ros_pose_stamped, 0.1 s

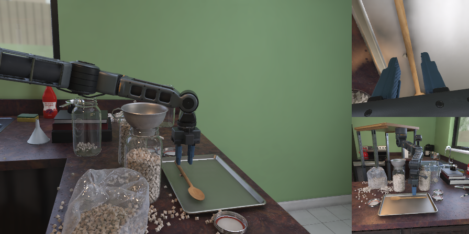R 875 -439 61, 0 -1 -100, 70 -71 0, 34. Camera 52 -853 472, 84 47 -26, 50 -86 6
pose: {position: {x: 0.8751, y: -0.4389, z: 0.0614}, orientation: {x: 0.925, y: 0.380, z: -0.003, w: 0.002}}
gripper: {position: 0.0345}

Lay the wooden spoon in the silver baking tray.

pose: {position: {x: 0.8749, y: -0.4394, z: 0.1093}, orientation: {x: 0.925, y: 0.380, z: -0.004, w: 0.001}}
